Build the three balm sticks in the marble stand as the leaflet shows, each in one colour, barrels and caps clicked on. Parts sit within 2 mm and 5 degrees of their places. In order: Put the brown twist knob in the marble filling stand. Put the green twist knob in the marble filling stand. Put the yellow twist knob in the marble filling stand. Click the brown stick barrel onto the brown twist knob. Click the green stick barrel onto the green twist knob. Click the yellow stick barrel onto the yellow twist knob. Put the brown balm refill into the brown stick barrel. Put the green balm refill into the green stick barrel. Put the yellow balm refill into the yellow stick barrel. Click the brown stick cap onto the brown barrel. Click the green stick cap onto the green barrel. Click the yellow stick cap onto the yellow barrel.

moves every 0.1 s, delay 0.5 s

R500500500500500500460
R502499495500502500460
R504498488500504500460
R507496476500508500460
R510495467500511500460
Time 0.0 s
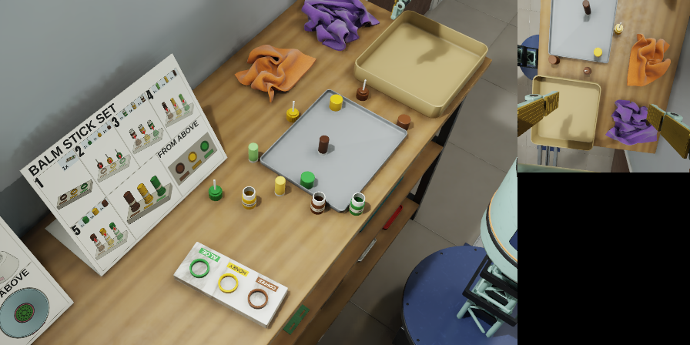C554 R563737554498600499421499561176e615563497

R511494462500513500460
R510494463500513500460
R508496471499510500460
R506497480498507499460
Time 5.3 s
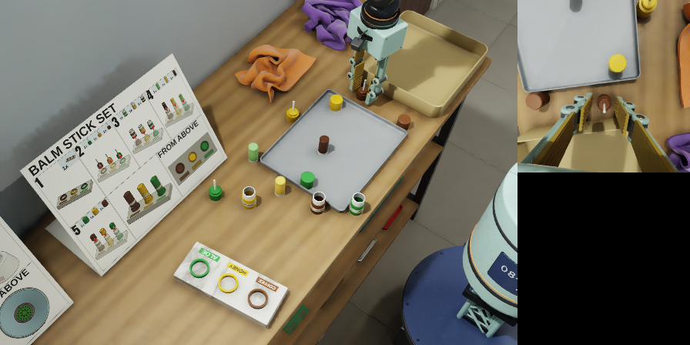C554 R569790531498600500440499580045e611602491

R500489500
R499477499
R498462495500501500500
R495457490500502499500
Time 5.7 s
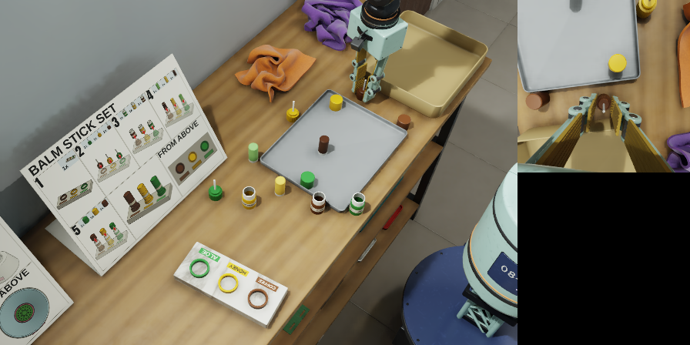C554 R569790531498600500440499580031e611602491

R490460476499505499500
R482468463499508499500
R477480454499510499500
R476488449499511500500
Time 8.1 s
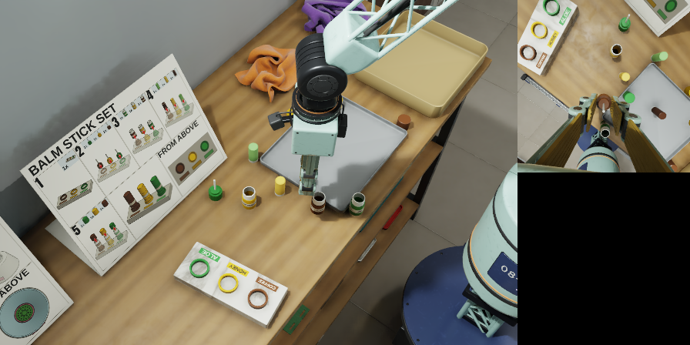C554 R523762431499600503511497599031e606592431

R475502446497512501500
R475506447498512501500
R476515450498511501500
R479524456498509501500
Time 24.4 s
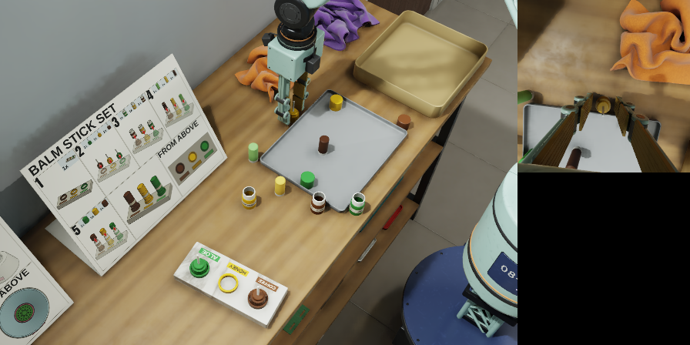C554 R520790513499600502561499579050e585612479

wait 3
R500500500500500500460
R500500500500500500468
hold
hold
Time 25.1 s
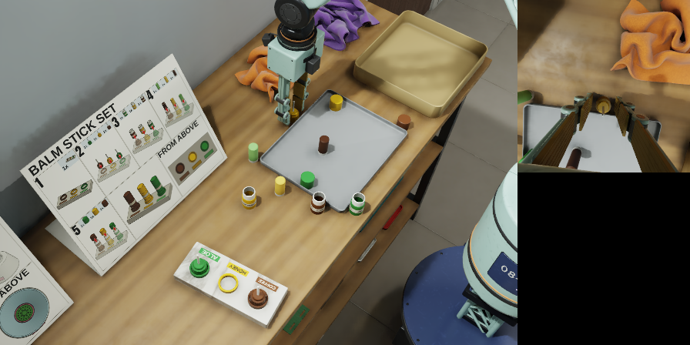C554 R520790513499600502561499579049e585612479

hold
R500489500
R500477499
R499463494
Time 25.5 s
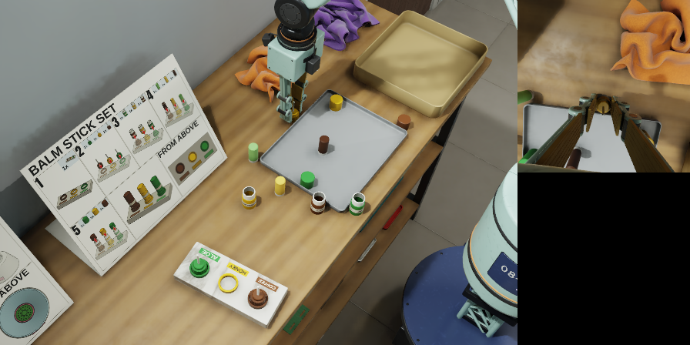C554 R520790513499600502561499579031e585612479

R496458487
R492461473500499499500
R487469461
R484480452499498499500
R483487448499498499500
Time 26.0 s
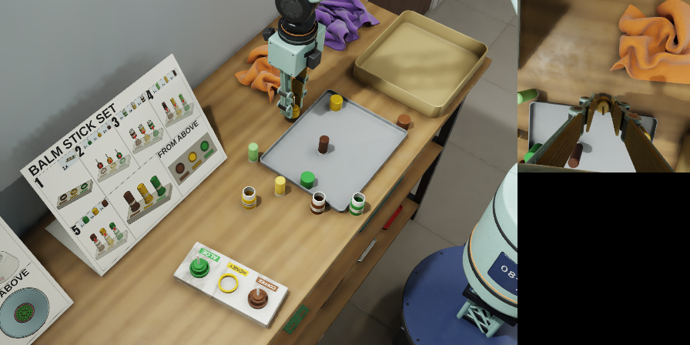C554 R520782512498600502561499579031e590607476

R482493446498498500500
R483495445498498500500
R484496445498497500500
R483497445
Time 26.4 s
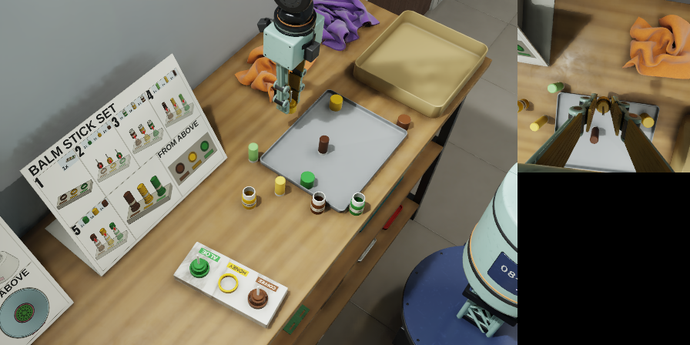C554 R515768497499600503560498580031e595601464

R482497445498498501500
R482497445498498501500
R482496445498498501500
R482496444498498500500
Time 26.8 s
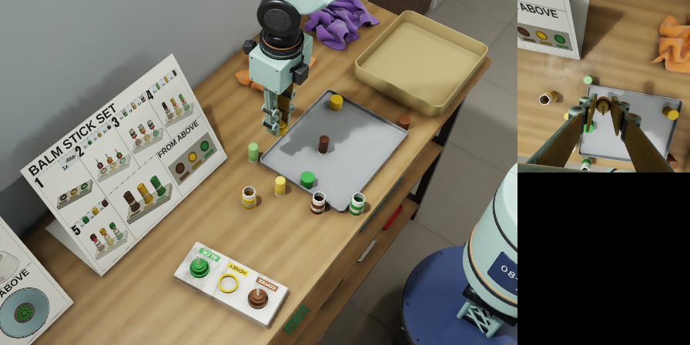C554 R508765476500600504558497582031e593600453

R482496444498498500500
R482496445498498500500
R483497446497498501500
R483498445497497501500
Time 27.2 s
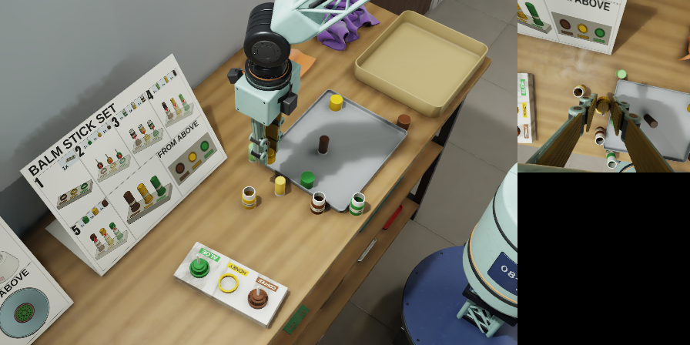C554 R501764453499600504556497583031e590601442

R484498445
R483498446498498500500
R483500446499498500500
R484504447498498501500
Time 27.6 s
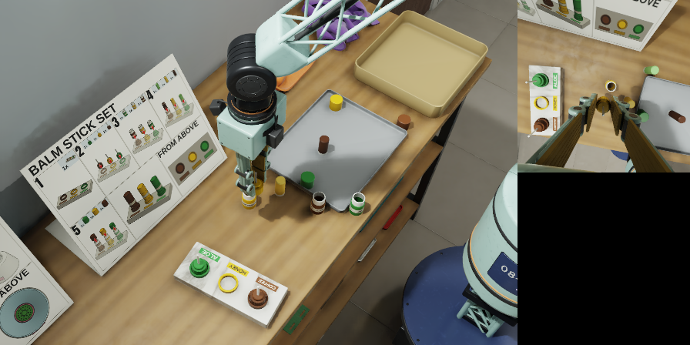C554 R494762431500600504553497585031e586603431

R484514450498498501500
R486523456498498501500
R490535470
R495539484
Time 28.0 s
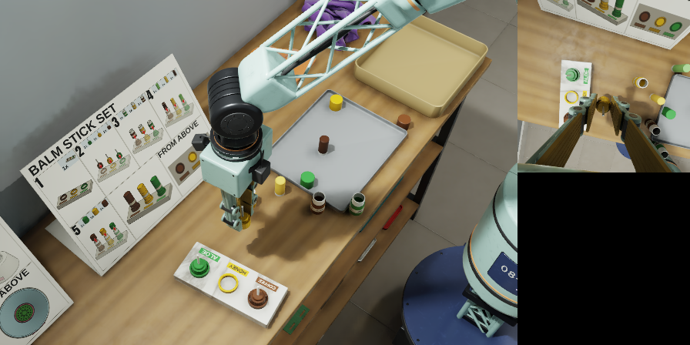C554 R488761409500600503551497586031e582606420

R498534495
R499525499
R500512501
R500505501
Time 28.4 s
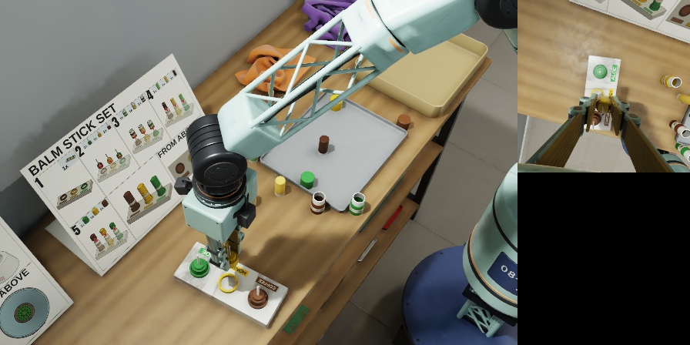C554 R482769391501600504549496587031e574613410

hold
hold
R500501500
R500503501
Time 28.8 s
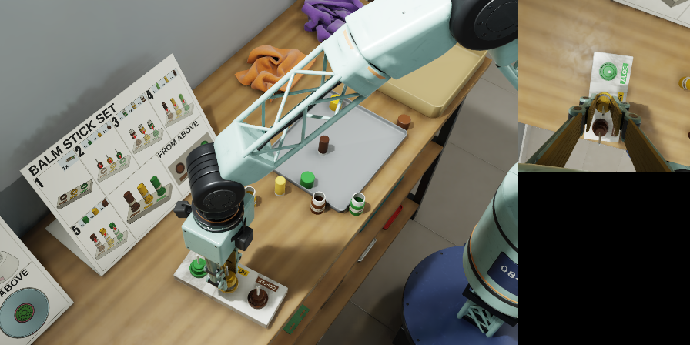C554 R482780390500600502549499587031e569617409

R500505501
R500506501
R500505500
R500505500
R500505500
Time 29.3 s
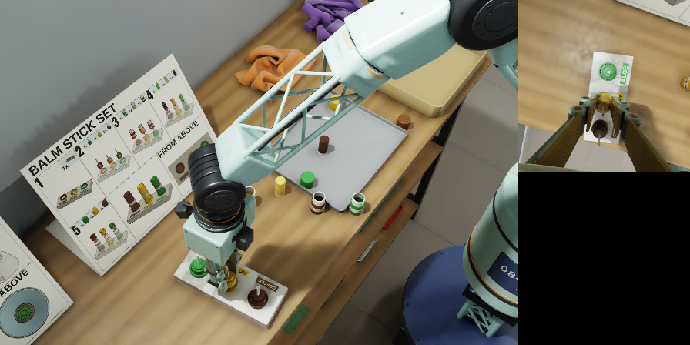C554 R482780390499600502549499587031e569617409

R500505500
R500504500
hold
hold
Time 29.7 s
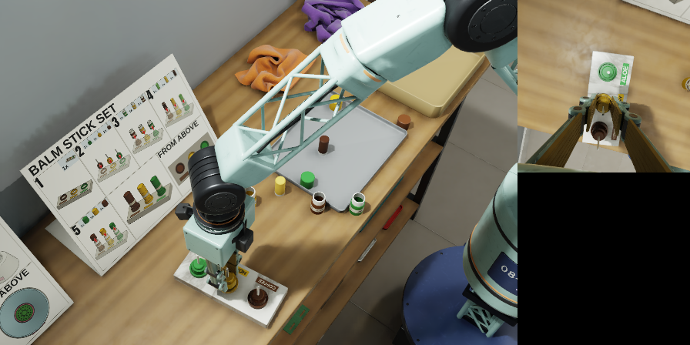C554 R482782390499600502549499587031e568618409

R500500500
hold
hold
hold
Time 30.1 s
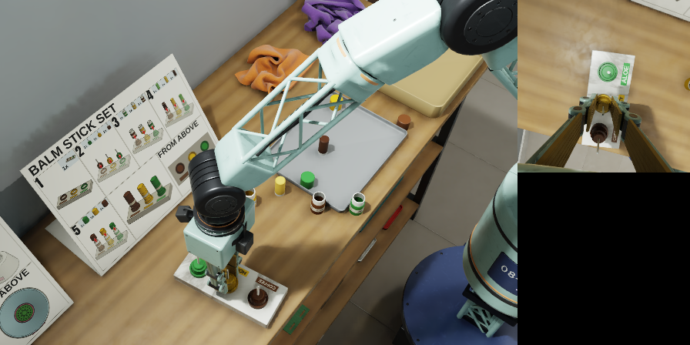C554 R482784390499600502549499587031e567619409

R500500500500500500519
hold
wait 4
R500490500
R500478500
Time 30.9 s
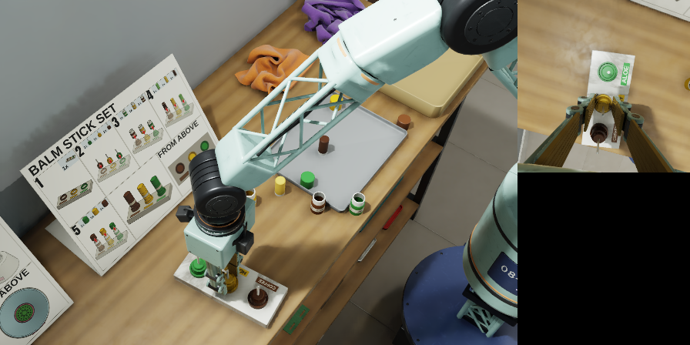C554 R482784390499600502549499587050e567619409

R501462501
R503455503
R512456512
R522464521
R532478532
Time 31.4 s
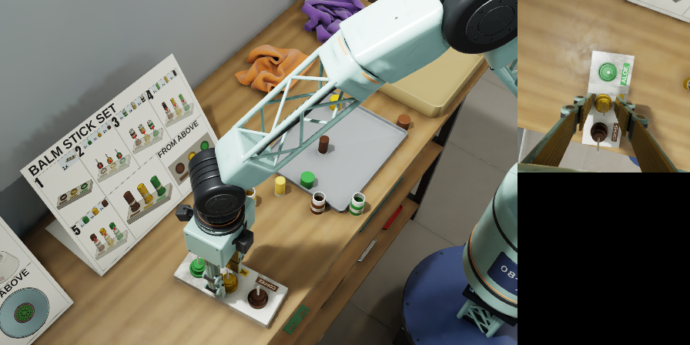C554 R482780390499600502549499587050e569617410

R537487537
R541496541
R542500541
R542502540
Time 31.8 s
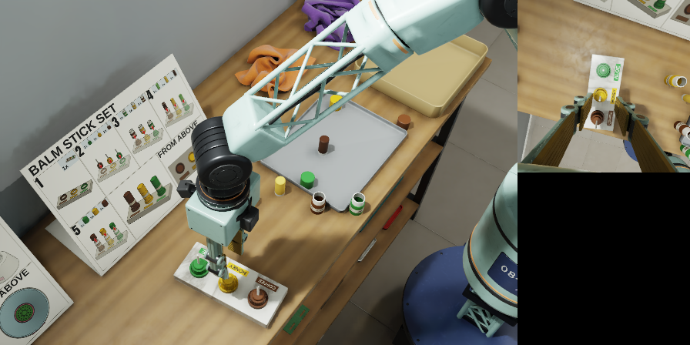C554 R486763394498600502549499587050e581608414

R542503540
R542505540
R541507540
R540511539
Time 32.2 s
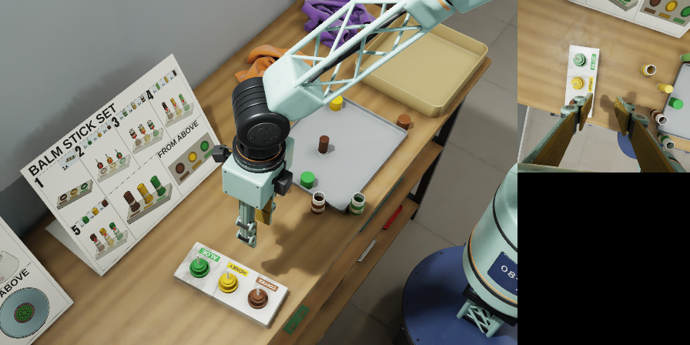C554 R502760410498600501549501587050e594599423

R538516538
R532525532
R524531524
R515530513
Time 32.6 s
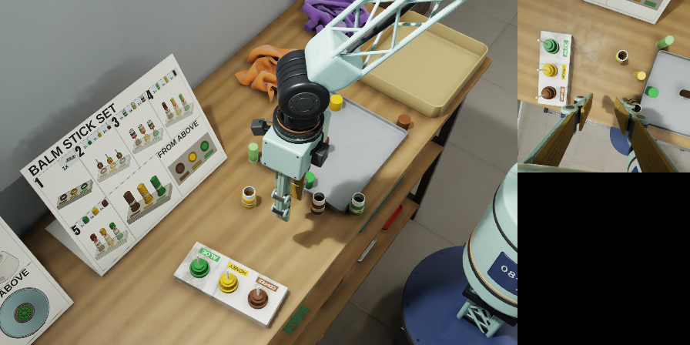C554 R519762426498600500549501587050e604593430

R507524506
R502513501
hold
hold
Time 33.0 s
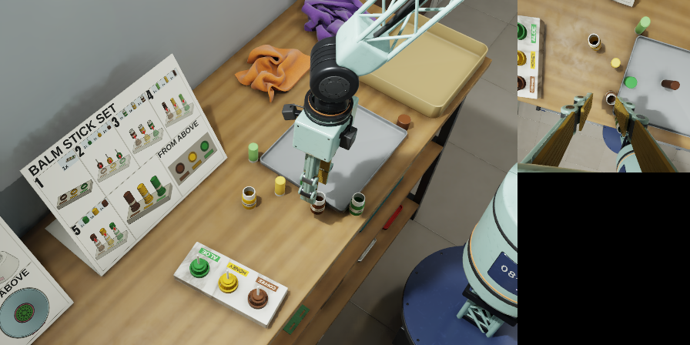C554 R532771439498600500549501587050e606592437

hold
R500509500
R501517500
R501520501
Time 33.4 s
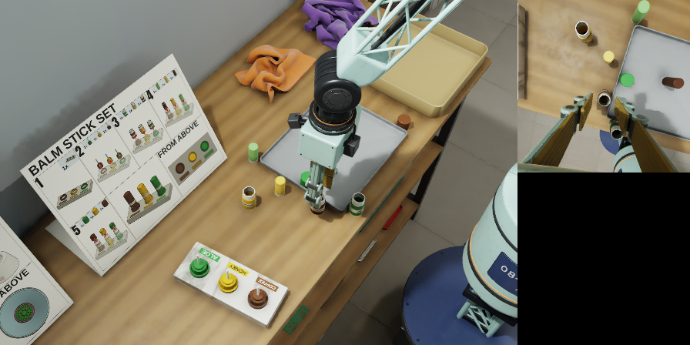C554 R534777441499600501549499587050e601595437

R501516501
R500512500
R500510500
R500506500
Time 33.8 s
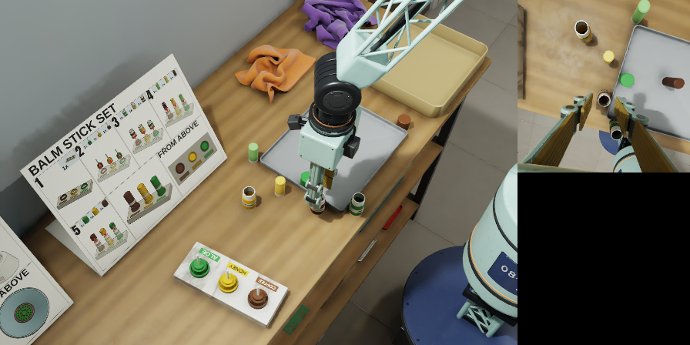C554 R534780441499600502549499587050e598596437

R500504500
hold
hold
R500500500500499500460
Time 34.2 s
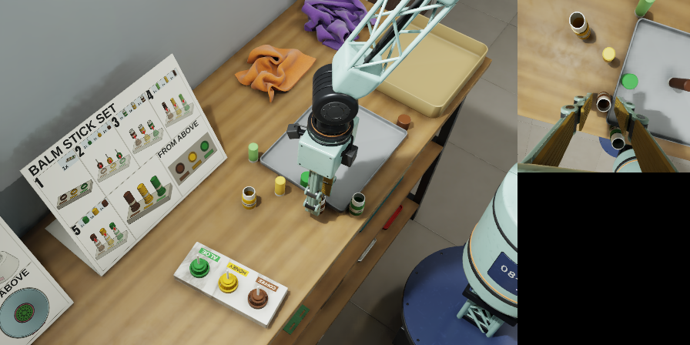C554 R534786441500600502549499587050e593599437

R500500500500499500460
R500500500500500500460
R500500500500500500460
R500500500500500500468
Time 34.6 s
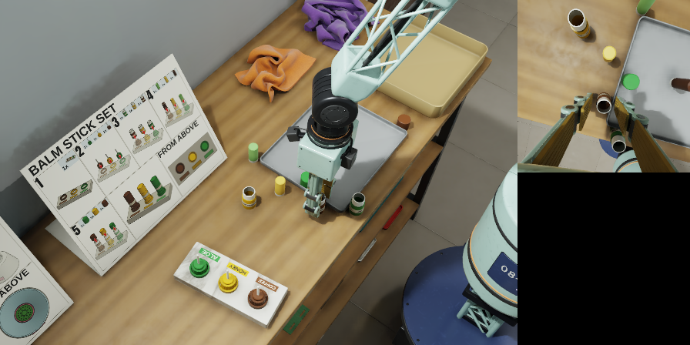C554 R534787441499600502549499587050e592599438

hold
hold
hold
R500489500
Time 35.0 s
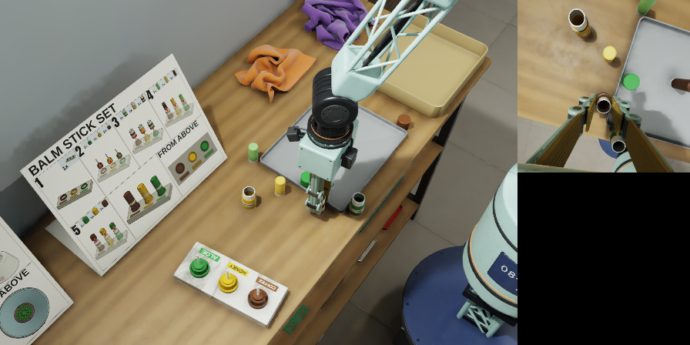C554 R534787441499600502548499588032e592599437

R499478498
R495465489
R488462479
R482463468
R478469461
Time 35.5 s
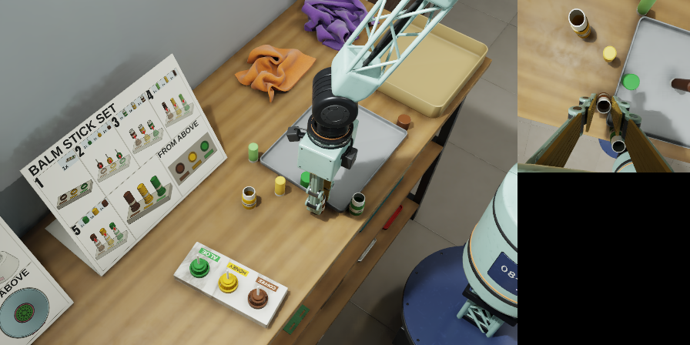C554 R534786441499600502548499588032e594599437

R475476457
R474479455
R473482454
R472483453
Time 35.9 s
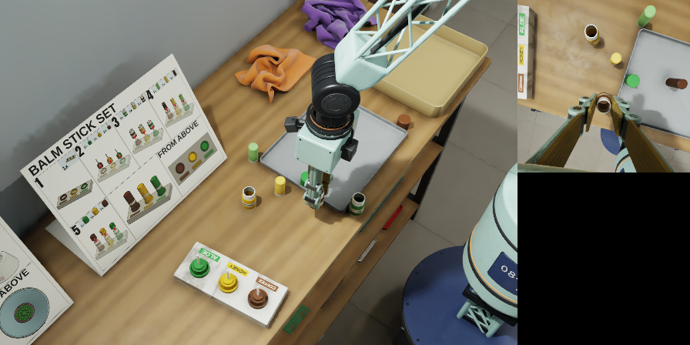C554 R530771433499600503548498588032e604593433

R472485452
R472486452
R471489452
R472494453
